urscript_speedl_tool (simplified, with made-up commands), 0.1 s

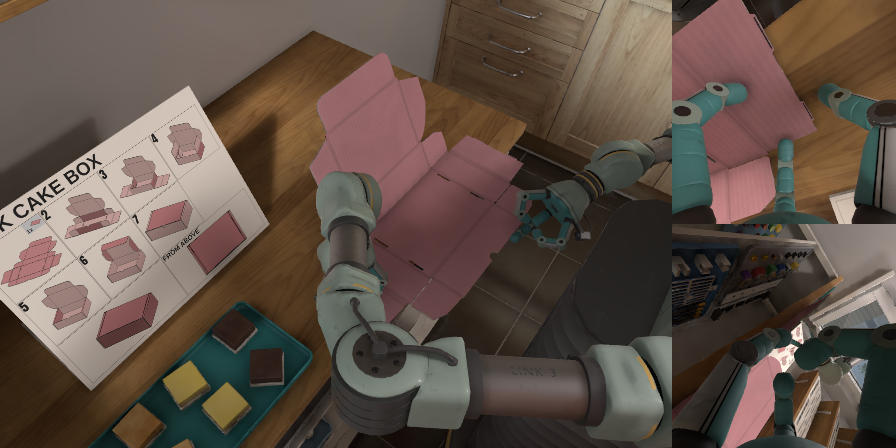R 359 822 623, -81 37 -46, -11 -85 -51, 9, tips 0 0 147, 16 9 109, -16 9 108. L 23 808 497, 0 100 0, -63 0 -78, 74, tips 0 44 147, 39 -24 146, -40 -21 147. Base. Camera 1686, 1 78 62, 100 -1 0

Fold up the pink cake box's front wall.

right: speedl(in_tool([-0.045, -0.025, -0.016, 0.05, -0.11, 0.06]), a=5)
right: rq_move(238)
right: set_thumb([0.000, 0.000, 0.000])
right: set_index([0.000, 0.000, 0.000])
right: set_middle([0.000, 0.000, 0.000])
left: speedl(in_tool([0.000, 0.000, 0.000, 0.00, 0.00, 0.00]), a=5)
left: rq_move(126)
left: set_thumb([0.000, 0.000, 0.000])
left: set_index([0.000, 0.000, 0.000])
left: set_middle([0.000, 0.000, 0.000])
set_base([0.000, 0.000, 0.00])
